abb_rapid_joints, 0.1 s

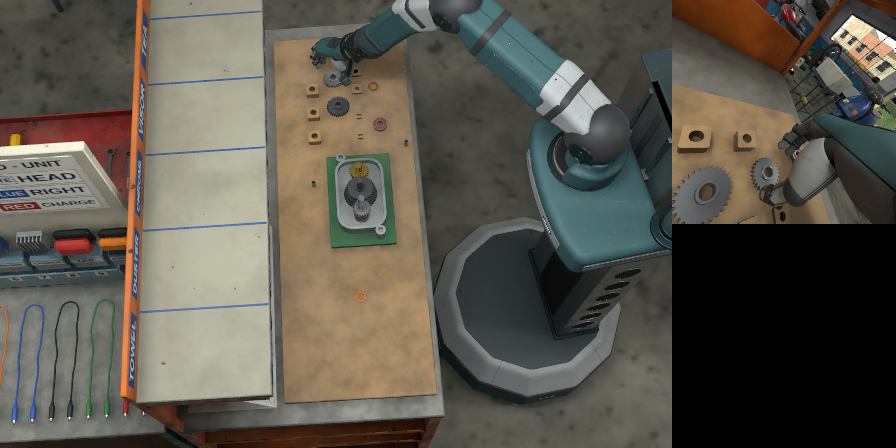R joints 51 66 86 -9 0, 476 -483 56, 0 0 -100, 64 -77 0, 57, tips 15 11 124, 24 82 125, 6 83 126. Torso joints 830. Camera 603 628 1827, -3 -37 -93, -98 19 -4
MoveAbsJ [50.6,65.5,86.5,-8.9,-0.2], vmax, fine, tool0;
g_MoveTo 56.7;
Set_thumb [15.0,10.9,124.3];
Set_index [23.8,82.4,125.4];
Set_middle [6.4,82.9,125.5];
Set_torso [830.0];

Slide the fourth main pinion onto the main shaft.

MoveAbsJ [50.6,66.5,85.8,-9.2,-0.2], vmax, fine, tool0;
g_MoveTo 57.0;
Set_thumb [15.0,11.1,124.4];
Set_index [23.8,82.8,125.4];
Set_middle [6.4,83.2,125.4];
